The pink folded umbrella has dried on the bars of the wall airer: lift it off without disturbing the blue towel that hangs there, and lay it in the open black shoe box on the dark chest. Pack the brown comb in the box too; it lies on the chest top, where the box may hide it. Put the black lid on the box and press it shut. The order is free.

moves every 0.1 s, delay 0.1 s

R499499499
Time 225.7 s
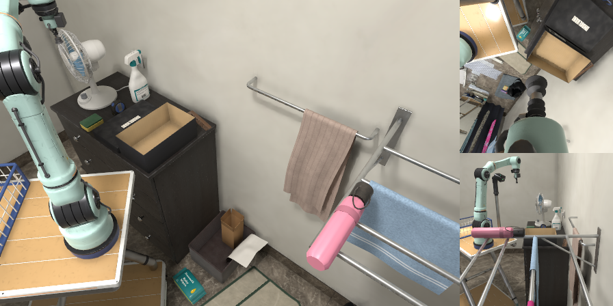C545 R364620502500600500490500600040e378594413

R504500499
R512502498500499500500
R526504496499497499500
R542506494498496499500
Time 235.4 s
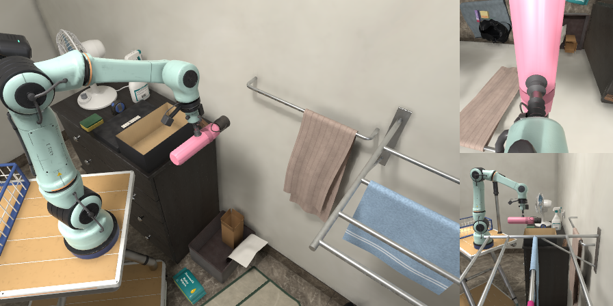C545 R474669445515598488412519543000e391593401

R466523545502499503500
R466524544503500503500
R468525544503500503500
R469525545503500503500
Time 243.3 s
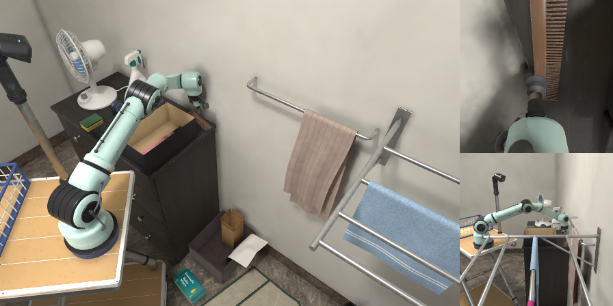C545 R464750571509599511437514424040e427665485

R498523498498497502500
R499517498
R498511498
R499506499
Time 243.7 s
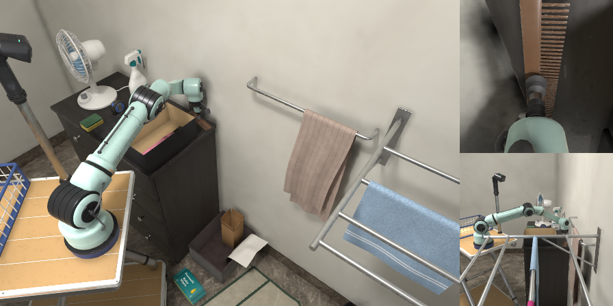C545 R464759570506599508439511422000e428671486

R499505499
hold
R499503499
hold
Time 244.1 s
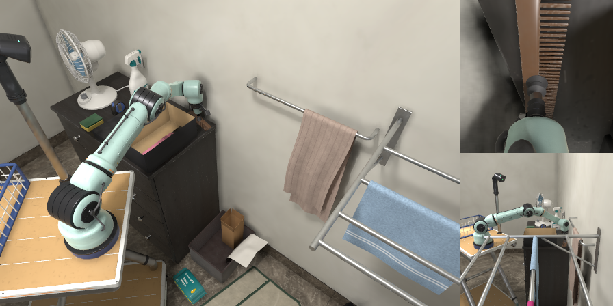C545 R464760570507599508439511422000e428672486

hold
R499494499500500500500
R499483499
R500464500
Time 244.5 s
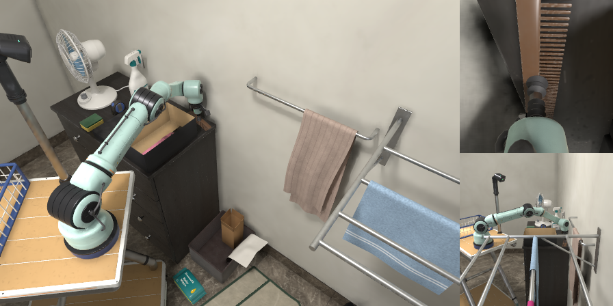C545 R464760570506599508439510422000e428671486

R500449500
R499440499
R498438498
R493445495499504500500
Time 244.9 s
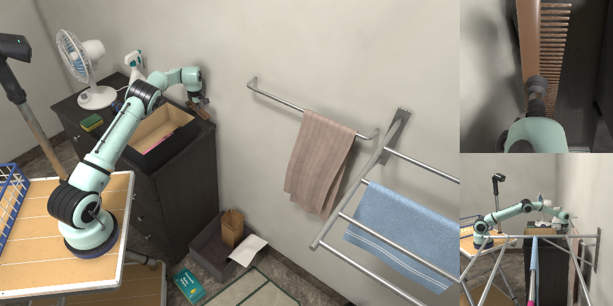C545 R464736570507599509439511422000e426656481

R487456490499509501500
R477474482500518501500
R469490475500527502500
R464498471499530503500
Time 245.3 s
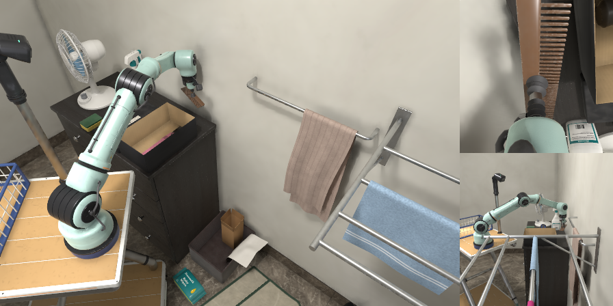C545 R458721566507600507427510432000e422645477

R463500470499530503500
R463501471499530503500
R462501470499531503500
R462501470499531502500e469477488
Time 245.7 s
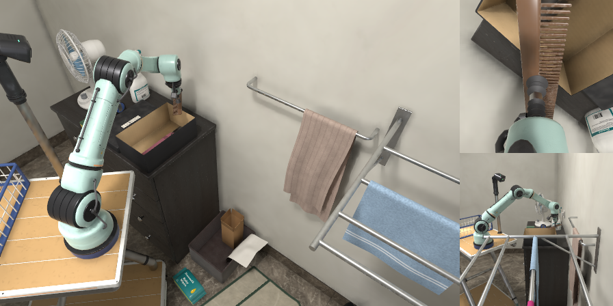C545 R442721553505600504404506472000e411630471

R463501471499530502500e469480488
R463501471499530503500
R464501471499529503500
R472500478499523502500
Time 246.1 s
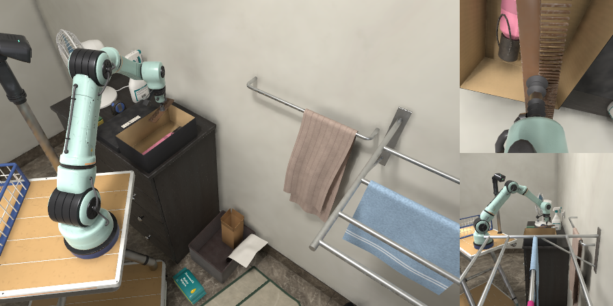C545 R423722538502600501403501525000e395619463

R482500486499515501500
R491500492499507501500
hold
hold
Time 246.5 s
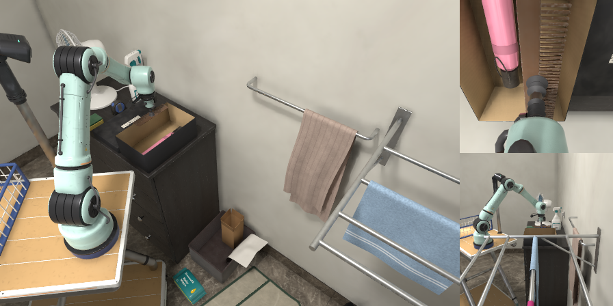C545 R416722533500600500410500544000e392617461

R499499500500500500500
R499500500
R499506500
R499514500
R500527500
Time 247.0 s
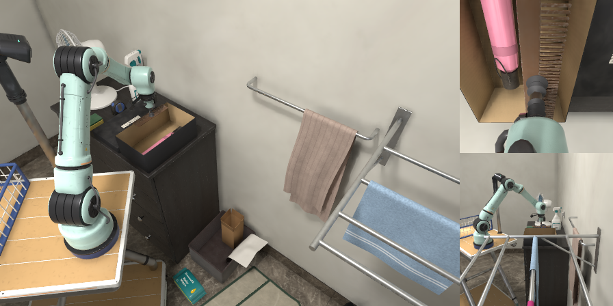C545 R416723533500600500410500544000e392617462

R500538500
R499544500
R499545500
R500543500
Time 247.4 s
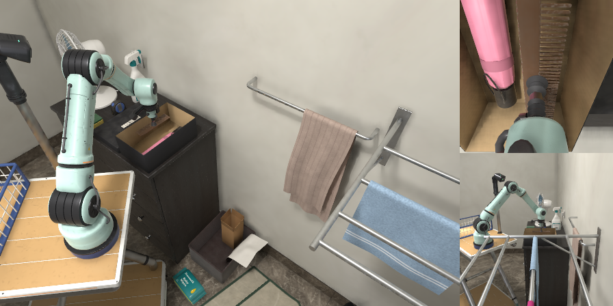C545 R416739533500600499410500544000e393624469

R500538500
R499527500
R499517499
R499510499
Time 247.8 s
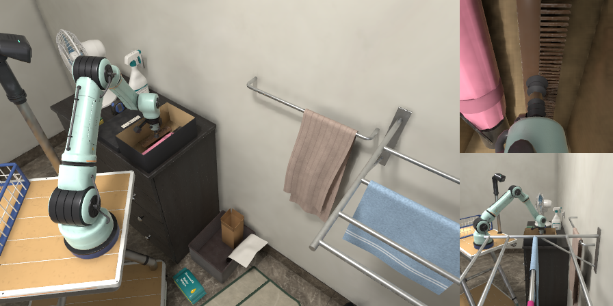C545 R416756533500600499410500544000e394634477

R500507499
R500504500
R499501500500500500530
hold
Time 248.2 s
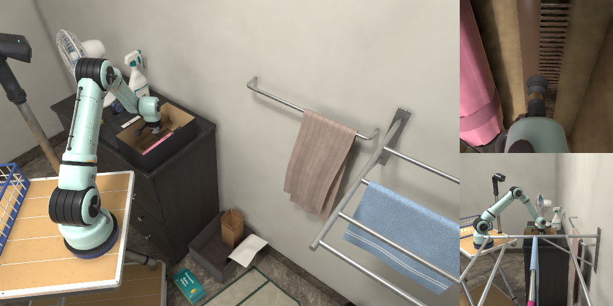C545 R416759533500600500410500544000e394636479

hold
hold
hold
hold
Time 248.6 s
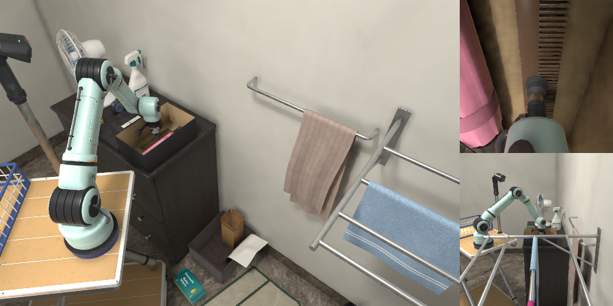C545 R416760533500600500410500544040e394636479

hold
hold
R500500499
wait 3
R499492499
R499483499
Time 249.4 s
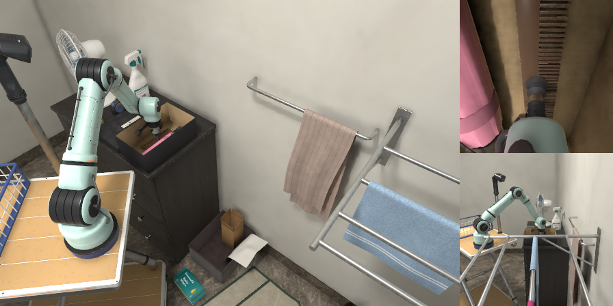C545 R416759533500600500410500544040e394636479

R499469499
R500455499
R500446499
R498443500
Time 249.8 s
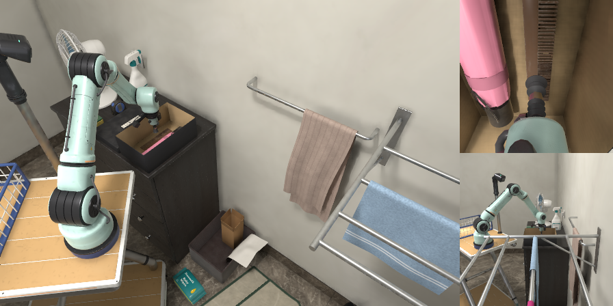C545 R416741533500600500410500544040e394625470

R493443504
R485448509
R471466519
R459485528e479507509
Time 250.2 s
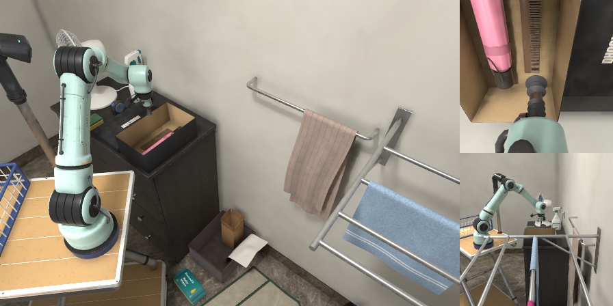C545 R411720537500600500410500544040e392617462

R452497532
R451503532
R455514530
R461525527
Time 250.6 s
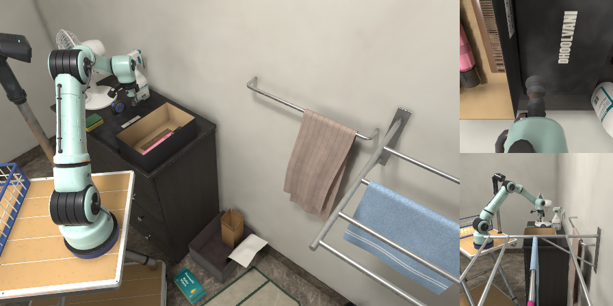C545 R389722553500600499410500544040e380626471

R474535518
R487540508
R495532502
R498520499
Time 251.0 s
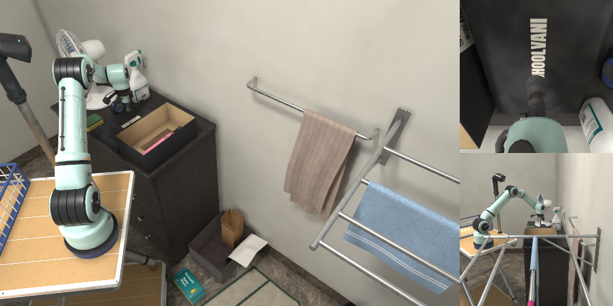C545 R381738558500600499410500544040e377637480

R500509498
hold
hold
R499498499
hold
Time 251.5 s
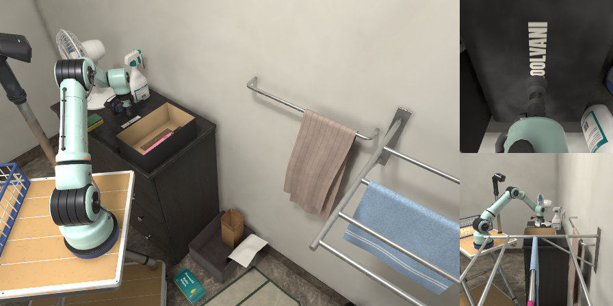C545 R381740558500600500410500544040e376638480

hold
R499506499500500500460
R498514499
R497520499
R497523498
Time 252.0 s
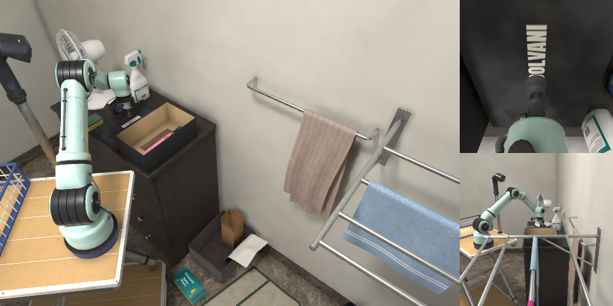C545 R381744558500600500410500544040e376640481

R499518498
R500511499
R499507499
R499505499
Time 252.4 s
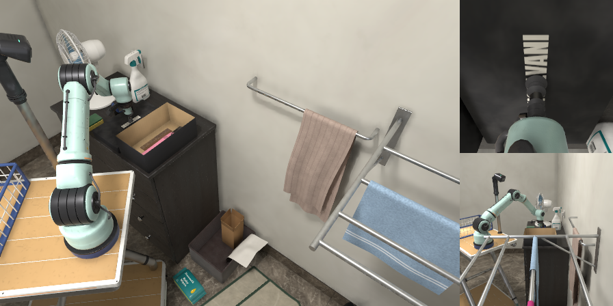C545 R381752558500600500410500544000e376644484

R500502499
R500502499
hold
hold
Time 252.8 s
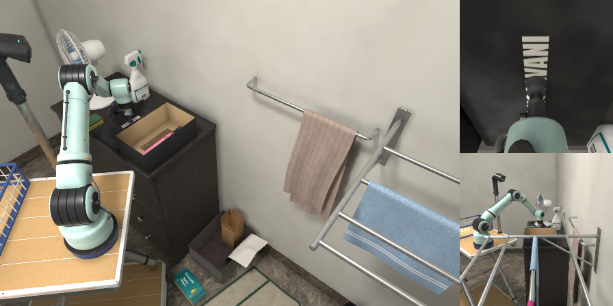C545 R380753558500600500410500544000e376645485

R499495500
R499487500
R498476500
R498466500
R499458500
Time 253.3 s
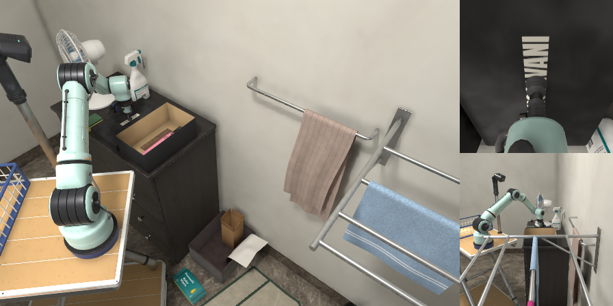C545 R380745558500600500410500544000e376640481

R499453500
R499453500
R499457500
R499468500
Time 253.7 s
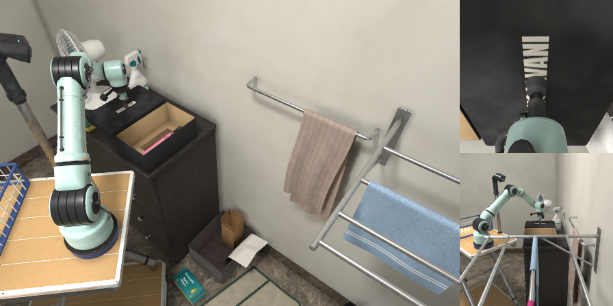C545 R380728558500600500410500544000e377632476

R499480500
R499490500
hold
hold
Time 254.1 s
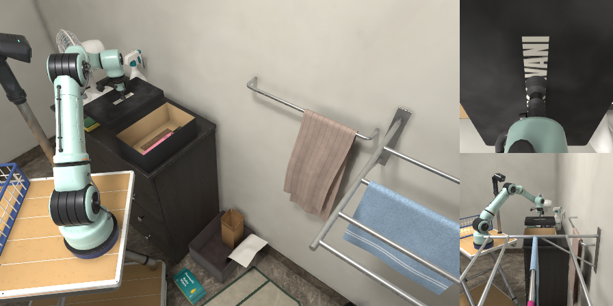C545 R380718559500600500410500544000e377629473

hold
hold
R506499494
R513499488501500500500
R524499480
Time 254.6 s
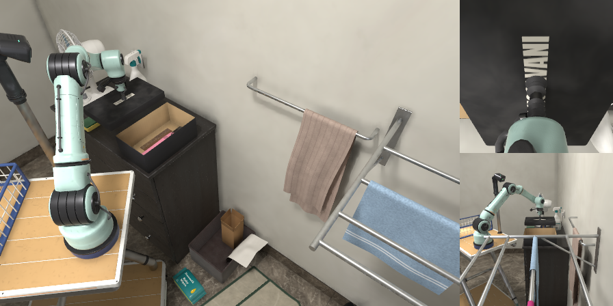C545 R383718556500600500410500544000e378627472

R533499471501500500500
R537499467502500500500
R539499466e514481479
R540499466501500501500e514483480
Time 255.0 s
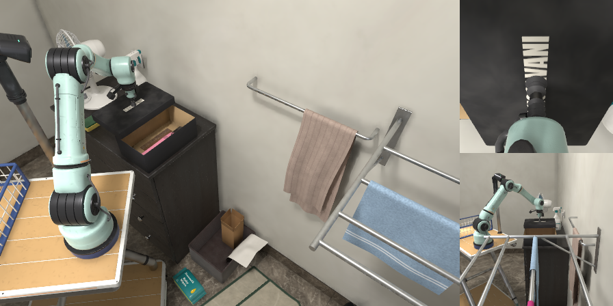C545 R399718542500600503410498544000e385618463

R539499466501500501500
R538499467501500500500
R535500469501500500500
R527503476501500500500
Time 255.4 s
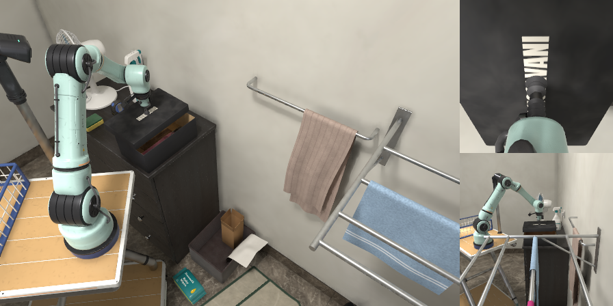C545 R416718527498600505410496543000e392612454

R517505485
R507508493
R502510498
R500508502
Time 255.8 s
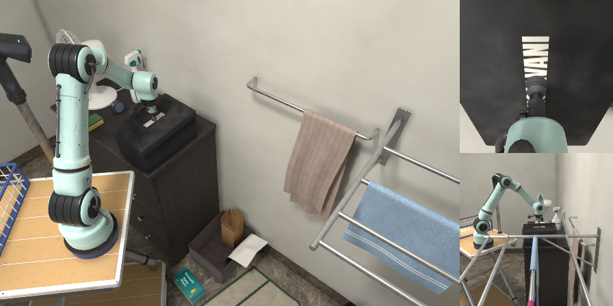C545 R421722523498600505410496543000e394612454

R499505504
R498502506
R498500506
R498502504499500500500
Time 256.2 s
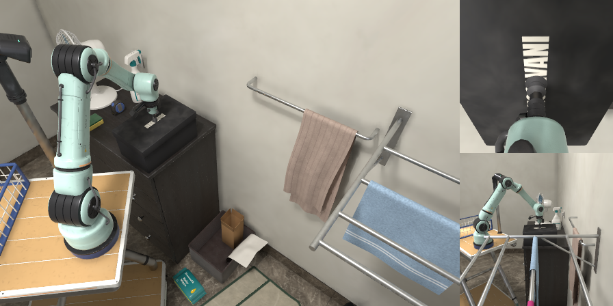C545 R420724525498600505410496543000e395613456

R499505502497500499500
R499506501497500499500
R499506501497500499500
hold
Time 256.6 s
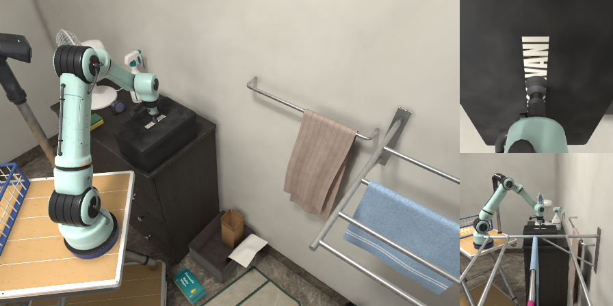C545 R420726526500600500410500544000e394616460

hold
hold
R499504500
R499509500
R500510500
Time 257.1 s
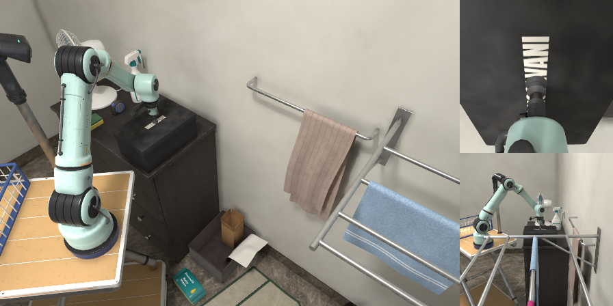C545 R420727526500600500410500544000e394616460

R500509500
R499509499
R499508499
R499508499
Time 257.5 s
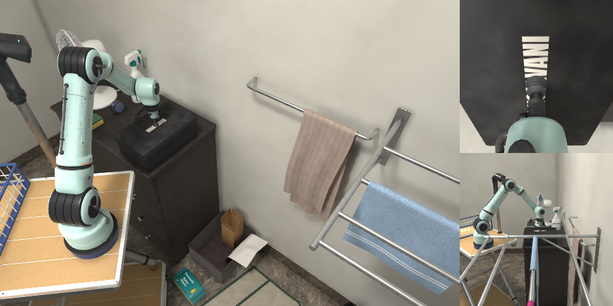C545 R420732526500600500410500543000e394618462

R499510500
hold
hold
R499503500
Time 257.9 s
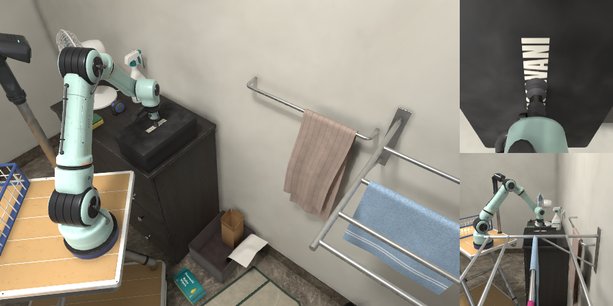C545 R420733526500600501410500543000e395618463

R499499500
R499495500
R499491500
R500492499
